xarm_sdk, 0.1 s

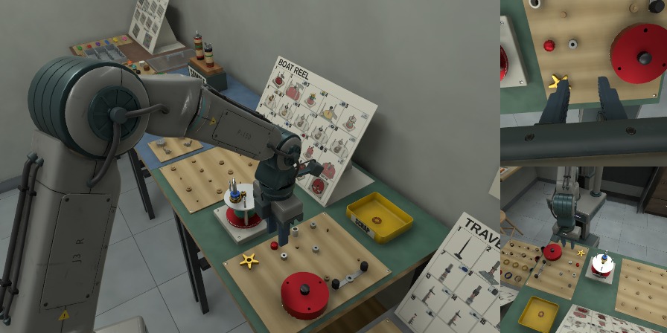R 473 266 117, -1 0 -100, 21 -98 0, 33. Camera 266 -257 731, 23 76 -61, 94 -33 -5
arm.set_servo_cartesian([473.3, 265.7, 117.4, -180.0, 0.4, 12.1])
arm.set_gripper_position(253)

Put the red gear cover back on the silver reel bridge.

arm.set_servo_cartesian([485.4, 214.5, 94.9, -180.2, 0.5, 12.1])
